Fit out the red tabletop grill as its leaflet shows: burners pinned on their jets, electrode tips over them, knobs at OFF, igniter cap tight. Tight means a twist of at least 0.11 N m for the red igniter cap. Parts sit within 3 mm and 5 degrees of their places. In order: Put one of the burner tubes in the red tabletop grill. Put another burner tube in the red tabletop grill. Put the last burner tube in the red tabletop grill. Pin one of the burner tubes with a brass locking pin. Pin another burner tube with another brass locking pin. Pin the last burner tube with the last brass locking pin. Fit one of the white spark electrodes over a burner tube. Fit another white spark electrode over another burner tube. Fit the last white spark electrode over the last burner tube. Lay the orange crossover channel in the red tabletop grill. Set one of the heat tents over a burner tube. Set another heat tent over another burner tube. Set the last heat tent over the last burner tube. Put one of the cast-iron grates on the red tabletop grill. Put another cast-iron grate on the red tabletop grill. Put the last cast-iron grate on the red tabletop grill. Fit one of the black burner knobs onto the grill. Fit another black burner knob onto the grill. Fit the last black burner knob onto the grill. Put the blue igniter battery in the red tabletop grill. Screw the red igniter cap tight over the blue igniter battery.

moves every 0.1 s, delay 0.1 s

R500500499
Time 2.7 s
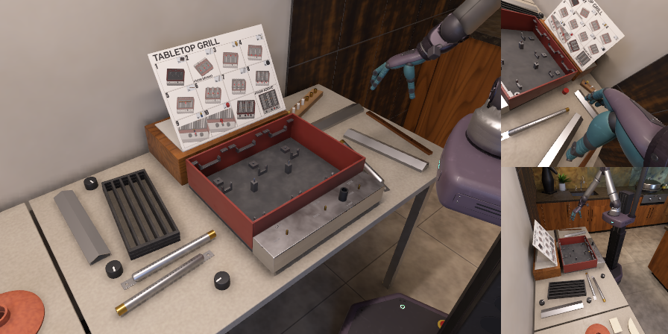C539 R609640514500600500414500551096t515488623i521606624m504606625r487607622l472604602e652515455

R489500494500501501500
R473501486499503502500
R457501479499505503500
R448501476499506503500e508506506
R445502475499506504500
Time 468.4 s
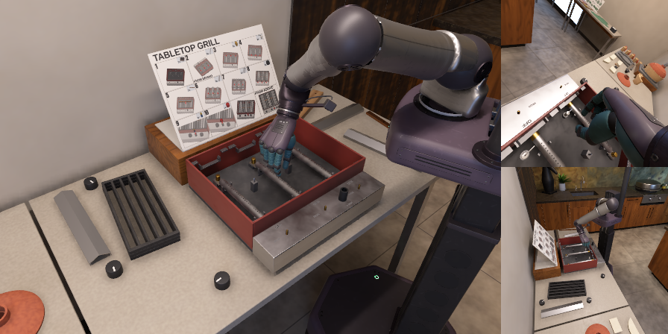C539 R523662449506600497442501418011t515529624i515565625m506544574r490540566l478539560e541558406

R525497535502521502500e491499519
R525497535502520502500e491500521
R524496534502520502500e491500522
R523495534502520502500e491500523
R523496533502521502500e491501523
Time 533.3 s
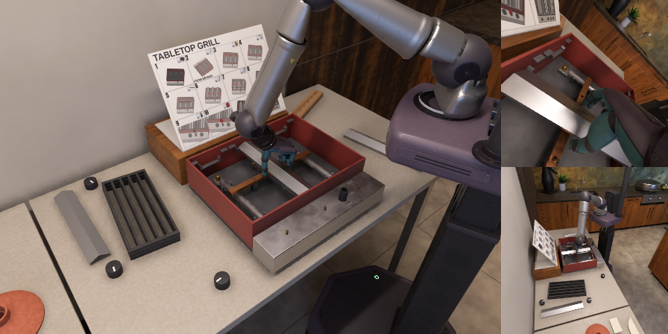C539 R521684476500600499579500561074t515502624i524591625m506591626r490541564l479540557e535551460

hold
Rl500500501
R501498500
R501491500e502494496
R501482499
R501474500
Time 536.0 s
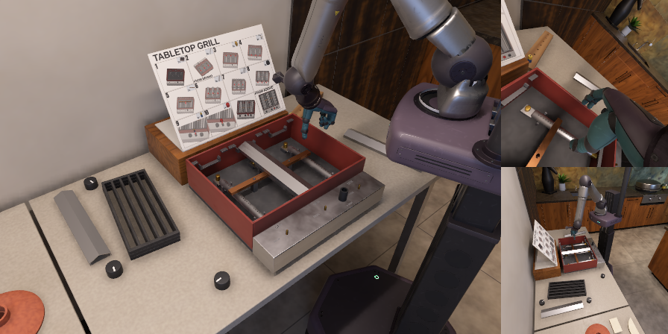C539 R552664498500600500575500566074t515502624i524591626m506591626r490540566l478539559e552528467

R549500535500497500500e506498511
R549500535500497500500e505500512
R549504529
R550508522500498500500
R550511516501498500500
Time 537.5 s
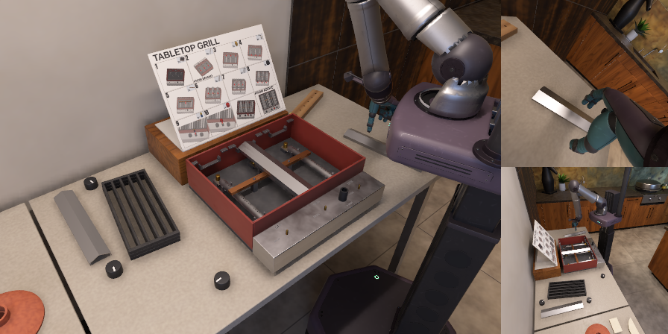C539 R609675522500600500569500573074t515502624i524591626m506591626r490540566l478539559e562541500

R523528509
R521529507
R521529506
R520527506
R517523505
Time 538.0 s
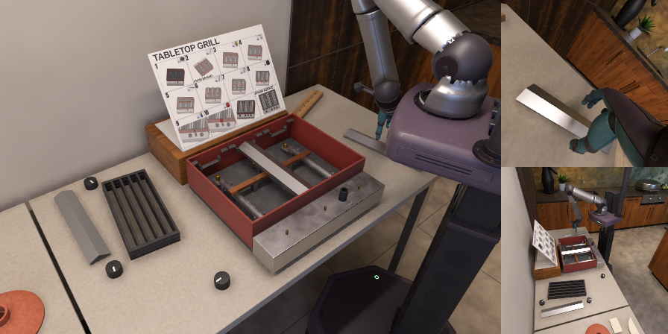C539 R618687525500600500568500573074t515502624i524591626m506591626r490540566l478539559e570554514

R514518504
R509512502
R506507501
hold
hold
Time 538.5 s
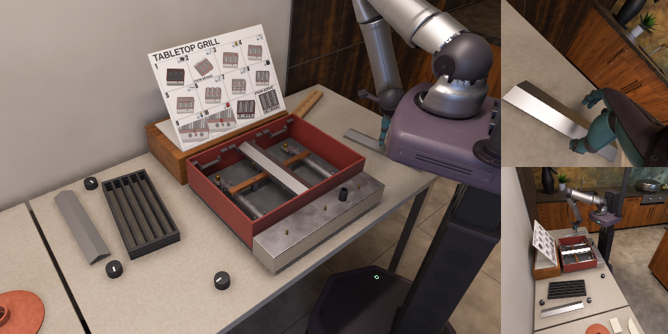C539 R622692526500600500568500573074t515502624i524591626m506591626r490540566l478539559e573560518

hold
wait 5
R500507498t500501500i500499500
R500514499501500499500i499500500
R500520499t500506500i500498500m500497499r500500499
R500521501t500501500i500501500m500500499r500499500
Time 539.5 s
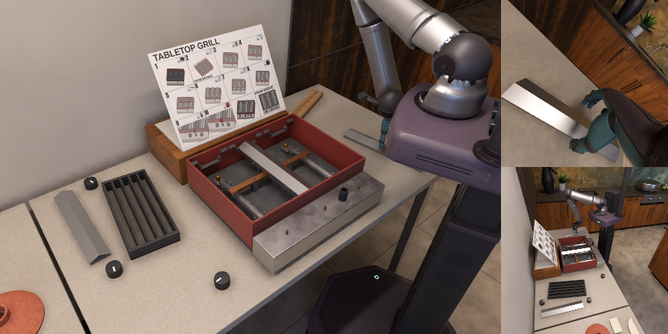C539 R622695526500600500568499573072t515504624i523591625m506590625r490540566l478539559e572564519

R500518500501500499500t500505500i500497500m500498500r500500499
R501515500t500498500i500499500m500500501r500500501
R500511499
R500510499
R500508499t500499500
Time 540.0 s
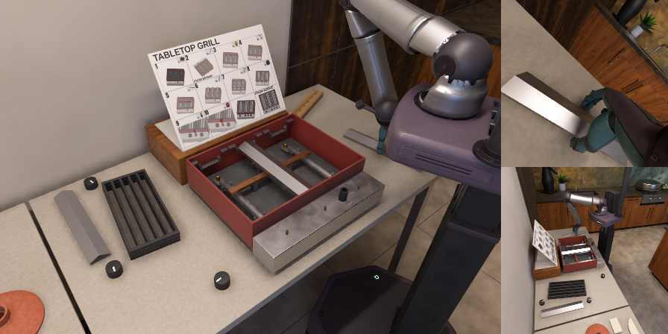C539 R622701527501600501568498573070t515505624i524589625m506589626r490540566l478539559e571570520

R501506499
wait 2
R501501499
hold
R501500499
hold
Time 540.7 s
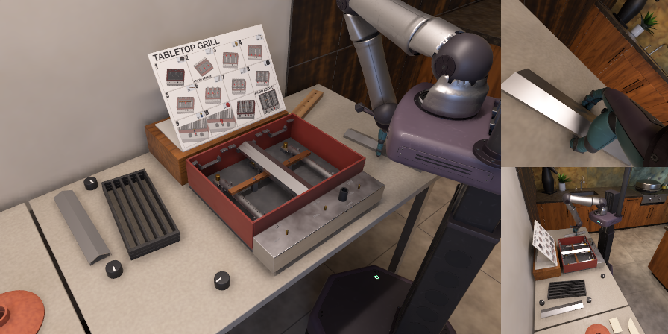C539 R622703526501600501568498573070t515504624i524589625m506589626r490540567l478539559e571573521

hold
Rt500505500i500495500m500495500
hold
hold
Rt500505500i500495500m500495500
Ri500495500m500494500
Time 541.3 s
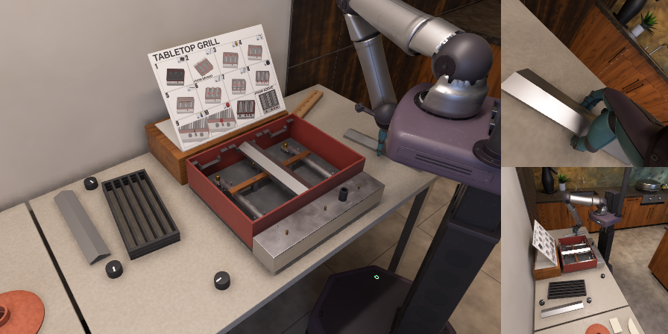C539 R622703526501600501568498573061t515508624i524584625m506584626r490540567l478539559e571573521

Rt500504500i500495500
Rt500505500i500501500m500500499
Rt500501500i500499500m500499499r500500499
Rt500506500i500497500m500496499
Rt500509499i500494499m500493499r500500497l501500497
Rt501512499m500493499r500500497
Rr500500497
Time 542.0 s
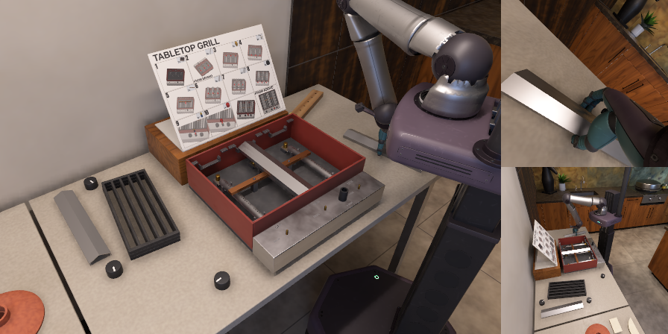C539 R622703526501600501568498573054t515511624i524580625m506580625r490540565l479539558e571573521

Rt501513499i499494500m500493499r500500497l501500498
Rr500500497l500500498
Rl500500498
Rr500500497l500500498
hold
Rr500501497l500501498
hold
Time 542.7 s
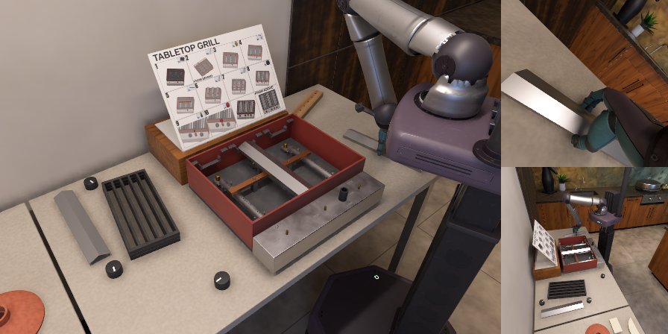C539 R622703526501600501568498573054t515511624i523579626m506579625r490540559l479540554e571573521

hold
R501498500r500501499l500501499
R500495500
R500493500
R500492500r499501499l500501499
R501491499
R501491499
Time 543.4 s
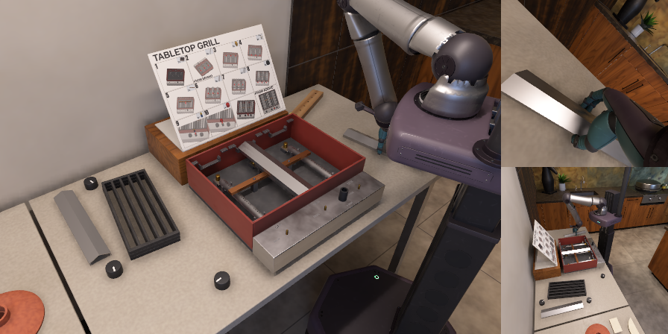C539 R621702527501600501568498573054t515511624i523579626m506579625r490542557l478541551e571572520

R501491499
R501493499
R500495500
hold
hold
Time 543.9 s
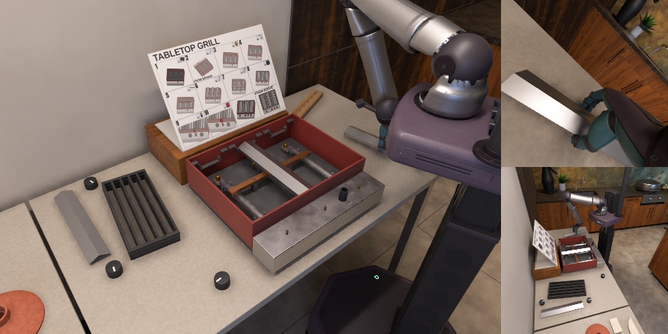C539 R622699527501600501568498573054t515511624i523579626m506579625r490542556l478542551e571569520

hold
hold
hold
hold
R500491499
R498483500
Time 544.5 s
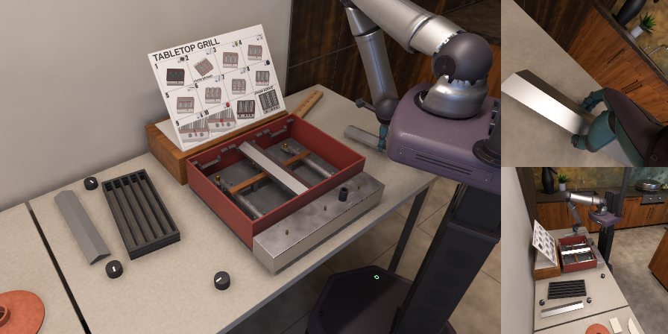C539 R621699527501600501568498573054t515511624i523579626m506579625r490542556l478542551e571569520

R497475501
R495473502
R495472503
R494472503
R489472503
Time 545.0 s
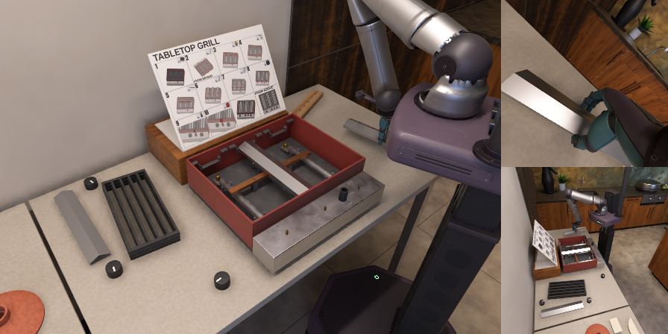C539 R620691528501600501568498573054t515511624i523579626m506579625r490542556l478542551e570560516

R483471504
R479470505
R477469505
R477469505
R477469506
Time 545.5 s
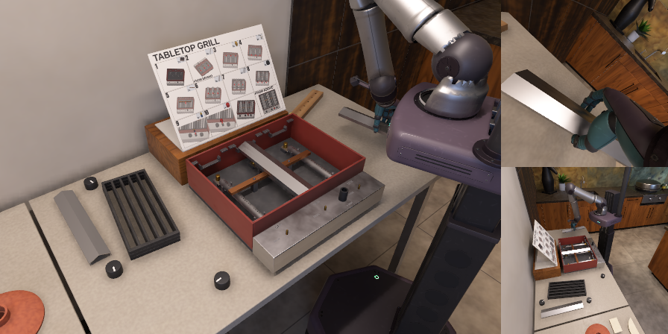C539 R613680530501600501568498573054t515511624i523579626m506579625r490542556l478542551e565547506

R476469507
R475470505
R472477497500501501500
R469485489499503501500
R466492482499504501500
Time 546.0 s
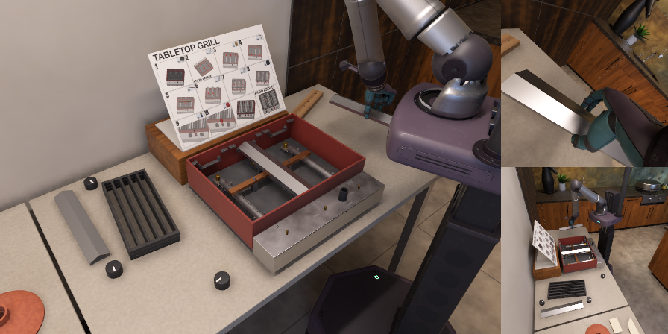C539 R602668531501600501569499573054t515511624i523579626m506579625r490542556l478542551e551538483

R462494480499504500500e432556392
R459494480500503501500e442567383
R458493480500503501500t499513499i500495499r500501499e461565388
R459493479500504501500e481553405
R461494479499504500500
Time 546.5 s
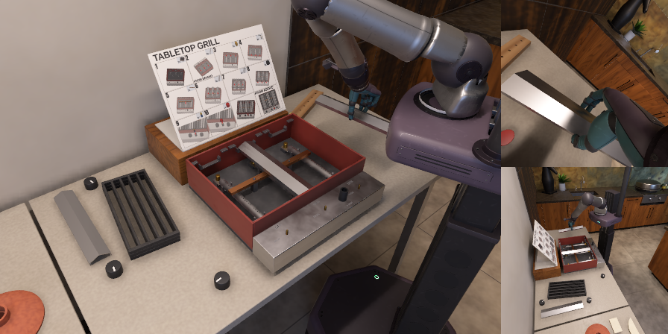C539 R588666524500600500572500569054t515511624i523579626m506579625r490542556l478542551e532556449

R462494479499504500500
R462495480499504500500
R465496479
R469497479500503501500
R472498478t502513499m499494499
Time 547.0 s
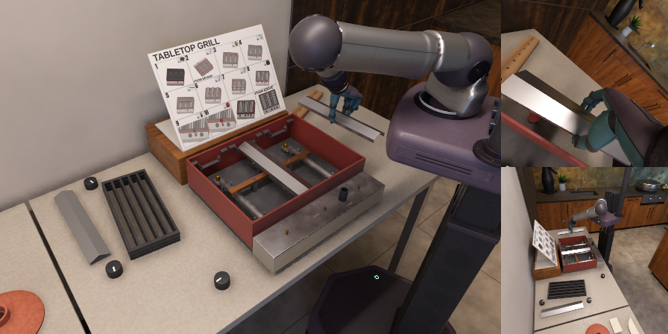C539 R571664515500600499576501565054t514511624i524579625m507579626r490543556l478542551e532569419

R472499477500502500500
R473500477499502500500e512511468
R473501477e512511470
R473501476499502500500e512509473
R473501475
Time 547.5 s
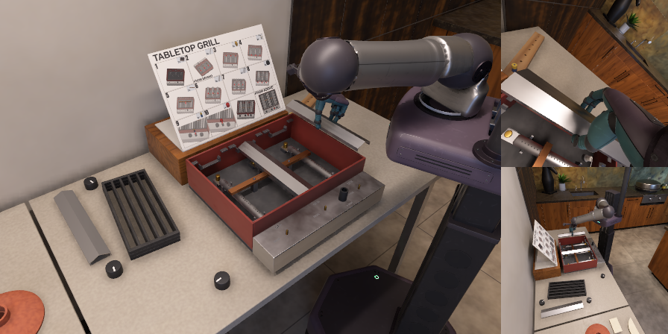C539 R560664507500600499578501563054t515511624i524580625m506579626r490543556l478542551e536573408

R473501475500502500500
R475502477
R482505484
R490508492
R497509497
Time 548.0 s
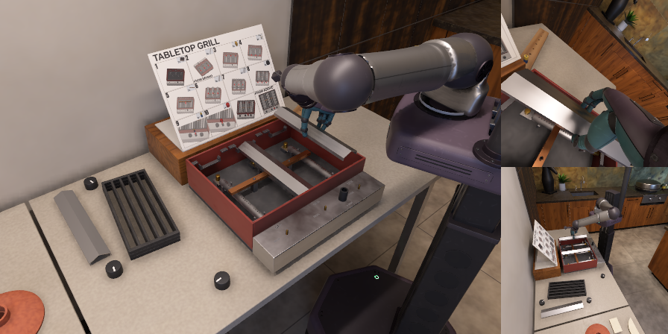C539 R549665497500600499579500561054t515511624i524580625m506579626r490543556l478542551e540575399

R500508500
R501505500
R501503501
Rt500512499m500494499
hold
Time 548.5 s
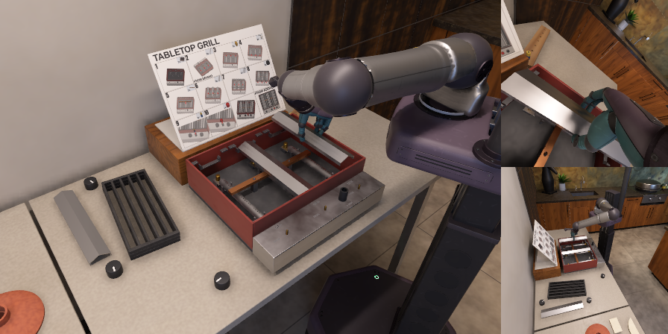C539 R548668496500600499579501561054t515511624i524580625m506579626r490543556l478542551e540577400

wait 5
R502498501
hold
hold
hold
R502501501
R502503501
R503507501
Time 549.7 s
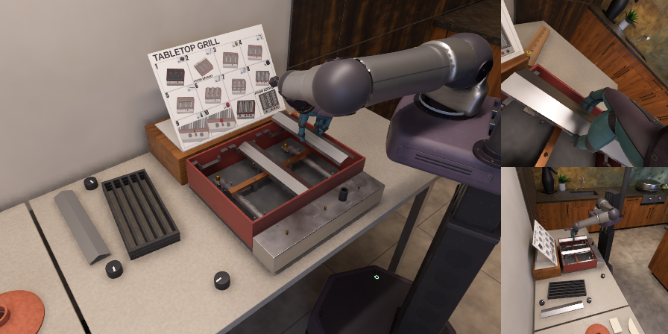C539 R548669497500600499579501561054t515511624i524580625m506580626r490543556l478542551e540577400

R502509500
R502510500
R502510500
R502508501
R502506501
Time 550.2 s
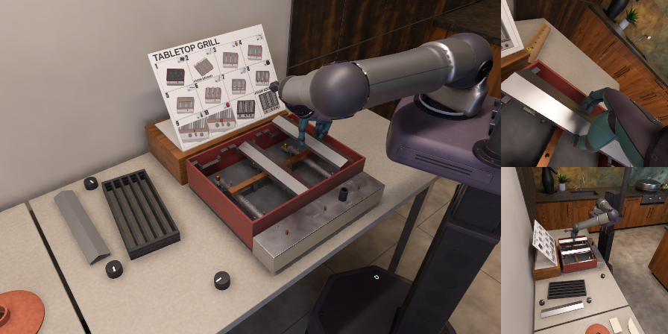C539 R549673497500600499579501561054t515511624i524580625m506580626r490543556l478542551e539579401

hold
R501502500
R501500500
Re501503498
hold
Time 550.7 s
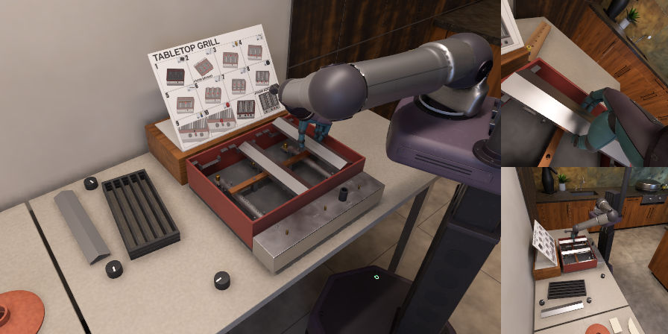C539 R549675497500600499579501561054t515511624i524580625m506580626r490543556l478542551e538580401

hold
Rt499512499
hold
hold
R501502500
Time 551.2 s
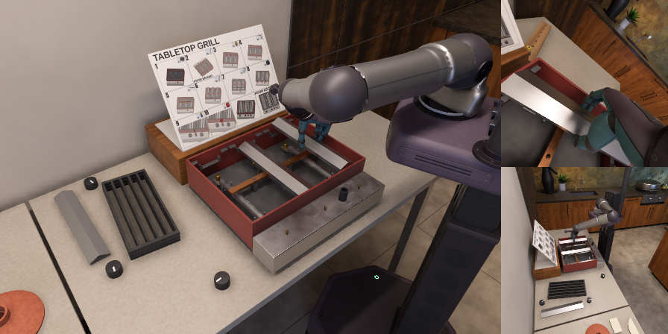C539 R549675497500600499579501561054t514511624i524580625m506580626r490543556l478542551e539581401

R501506500
R501509500
R502509500
R501508500
R501508500
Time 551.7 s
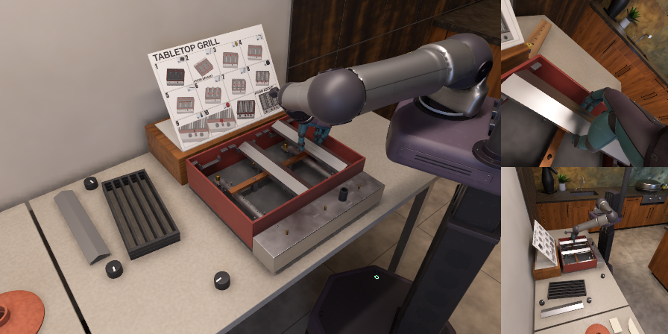C539 R549678497500600499579501561054t514511624i524580625m506580626r490543556l478542551e538582401

R500508500
R501509500
R501508500t501512499
R502508500
R501507500
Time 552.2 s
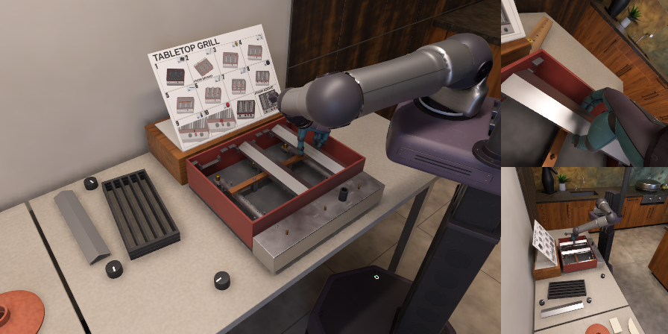C539 R548681497500600499579501561054t514511624i524580625m506580626r490543556l478542551e538585402

R501505500
R501503500
R501502501
hold
hold
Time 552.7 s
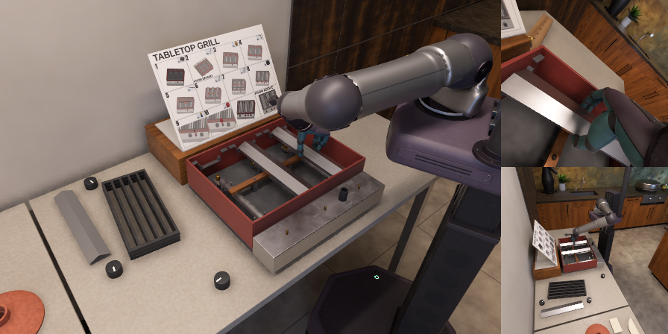C539 R548684497500600499579501561054t515511624i524580625m506580626r490543556l478542551e538586402

hold
R501501500t501506500i500497500m500497500
Rt500501500i500500501m500500501
Rt500498500i500502500m500502500
Rt500496500i500504500m500504500
Rt500491500i500510499m500510499r500499502l500499501
Rt500493500i500509500r500498506l501497503
Rt500497500i500506500r500499504l500498504
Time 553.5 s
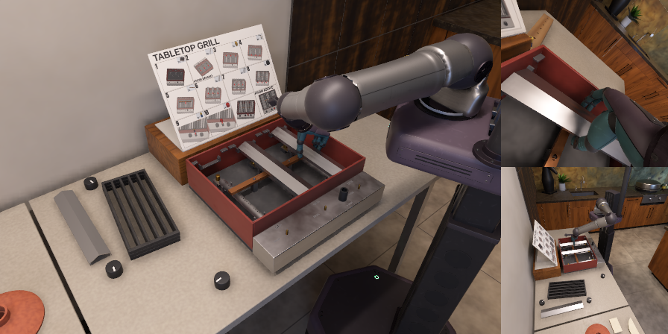C539 R548684497500600499579501561063t515507624i524584625m506584626r490543556l478542551e537587403

Ri500501500m500501500r500497504l501498506
Rr500499505
Rl501500504
Rl500500502
Rr500500502l500500502
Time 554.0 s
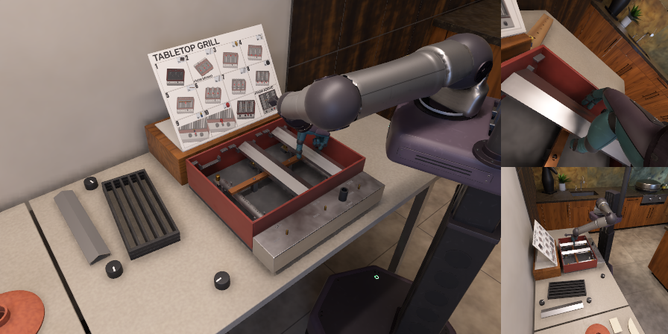C539 R548684497500600499579501561072t515503624i524590625m506590626r490540564l479539558e537586403

hold
Rr500500501
R502498501
R502490501
R503481501e503491495
R502473500
R502471500
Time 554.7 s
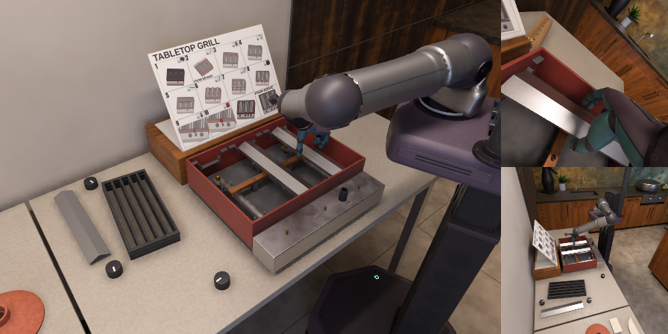C539 R549681497500600499579501561071t515503624i524590625m506590626r490540566l479539560e538584402

R501474499
R501480500
R501487500
R501492500
hold
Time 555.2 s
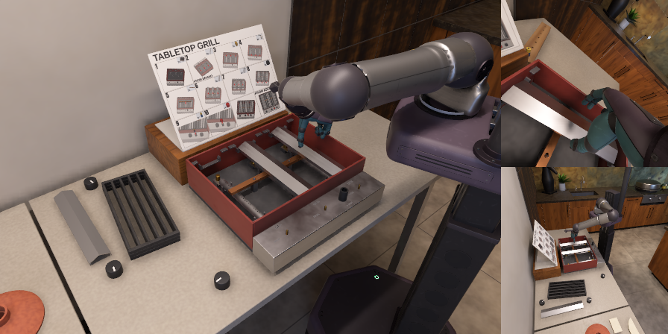C539 R549672496500600499579501561071t515503624i524590625m506590626r490540566l479539560e539579400

hold
hold
hold
R501489501t500499500i500501500m500501500
R501479500m500502500
R502474500
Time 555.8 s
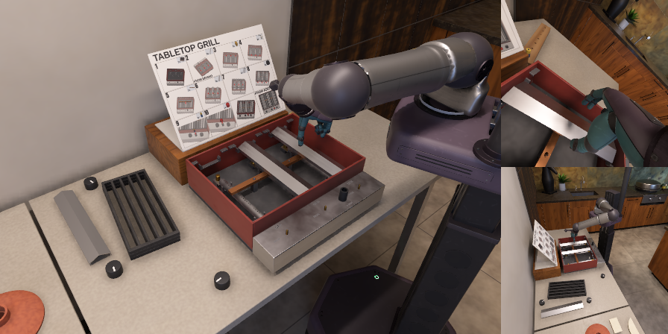C539 R548671496500600499579501561072t514503624i524590625m506590626r490540566l479539560e539578400

R503478500i500501500
R503485500
R501491500e503498497
hold
hold
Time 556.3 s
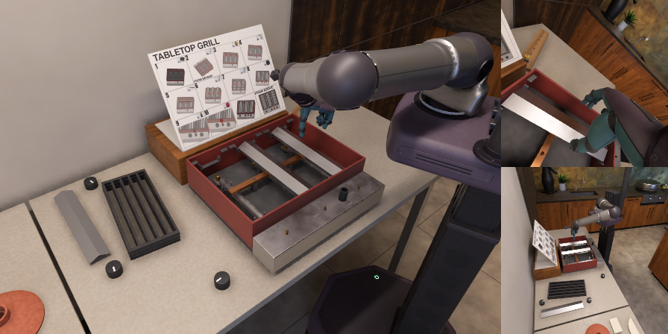C539 R549663496500600499579501561074t514503624i524591625m506591626r490540566l479539560e541573399

hold
R502499501
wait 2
B501502500
B503507500
B507515500
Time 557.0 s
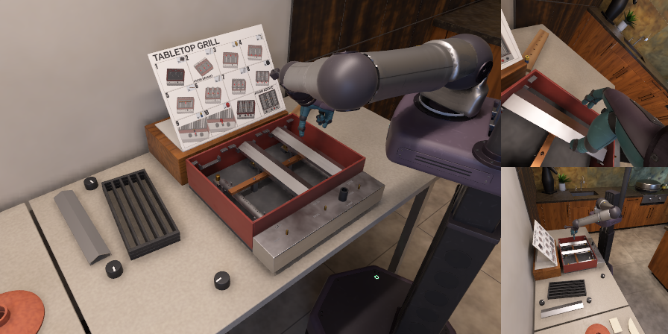C539 R549662496500600499579501561074t514503624i524591625m506591626r490540566l479539560e541574398

R500500499 B511524500
B515532500
B518539500
B521545500
B523550500
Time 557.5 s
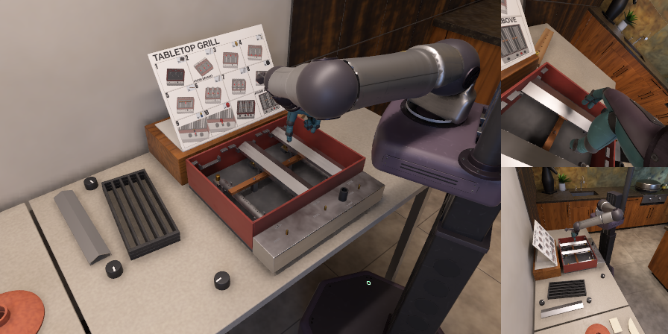C539 R534663487500600499579501561074t514503624i524591625m506591626r490540566l479539560e525574387

B525555500
B528560500
B530563500
B530565500
B530566500
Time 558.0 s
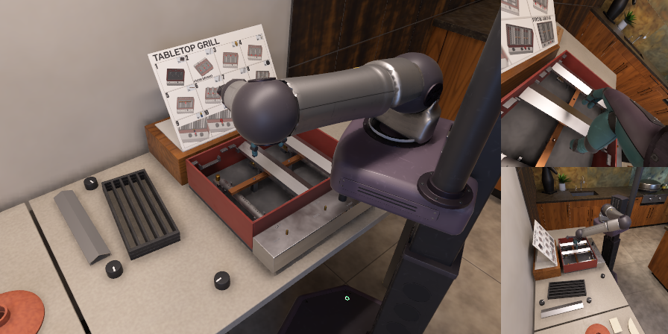C539 R510663470500600499579501561074t514503624i524591625m506591626r490540566l479539560e502574372

B531567500
B531566500
B530564500
B528560500
B526556500
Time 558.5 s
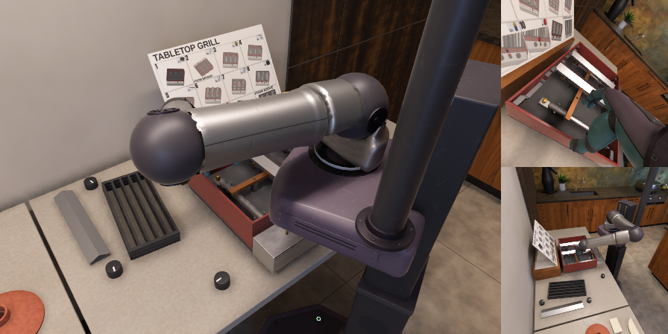C539 R478663448500600499579501561074t514503624i524591625m506591626r490540566l479539560e471574350

B524552500
B522547500
B519540500
B515533500
B511525500
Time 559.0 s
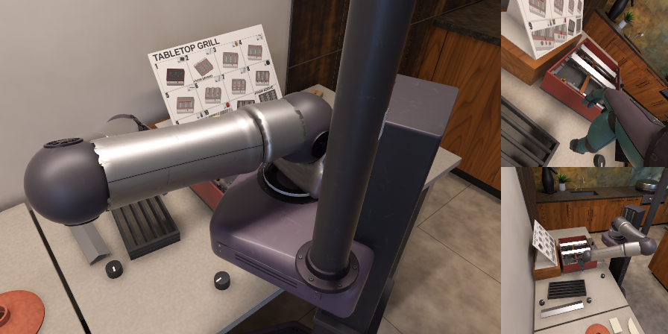C539 R454663432500600499579501561074t514503624i524591625m506591626r490540566l479539560e447573334

B508518500
B505510500
hold
hold
hold
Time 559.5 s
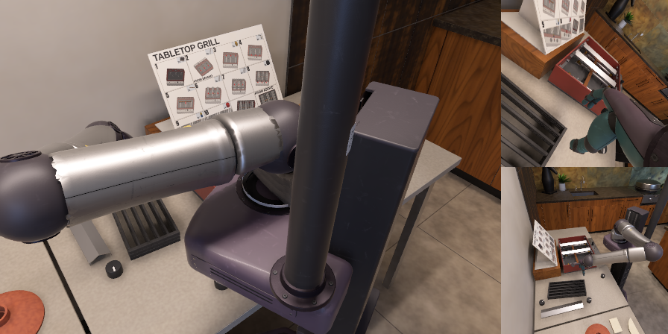C539 R447663427500600499579501561074t514503624i524591625m506591626r490540566l479539560e439573329

hold
hold
R485505502
R468511504
R454516506
